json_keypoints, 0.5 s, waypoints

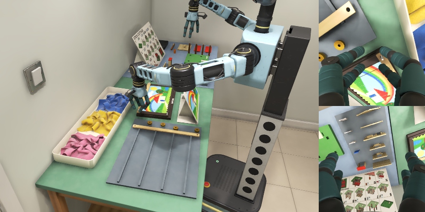R 495 -252 321, 0 0 -100, 0 100 0, 112, tips 19 -66 131, 19 66 131, -19 66 131, -19 -66 131. L 517 340 76, 0 -1 -100, 98 -21 0, 25, tips 19 21 131, 19 -20 131, -19 -21 131, -19 21 131. Base. Camera -69 1231 798, 39 -74 -56, -88 -48 2
{"right": {"points": [495.4, -252.6, 440.7, 495.0, -318.3, 320.7, 495.1, -186.6, 320.8], "thumb": [18.6, -65.8, 131.2], "index": [18.6, 65.7, 131.2], "middle": [-18.6, 65.7, 131.2], "ring": [-18.6, -65.7, 131.2]}, "left": {"points": [517.7, 341.5, 196.1, 539.3, 335.3, 76.2, 495.6, 344.8, 76.1], "thumb": [18.7, 20.8, 130.6], "index": [18.6, -20.2, 130.8], "middle": [-18.6, -21.0, 131.5], "ring": [-18.6, 20.8, 131.5]}, "base": [0.0, 0.0, 0.000]}

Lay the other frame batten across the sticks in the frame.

{"right": {"points": [495.3, -252.4, 440.8, 495.0, -318.2, 320.8, 495.1, -186.5, 320.8]}, "left": {"points": [473.4, 417.6, 191.7, 483.8, 397.6, 71.7, 462.6, 437.2, 71.7], "index": [18.6, -20.3, 130.7], "middle": [-18.6, -20.2, 131.4], "ring": [-18.6, 20.9, 131.4]}, "base": [0.1, 0.0, 0.000]}
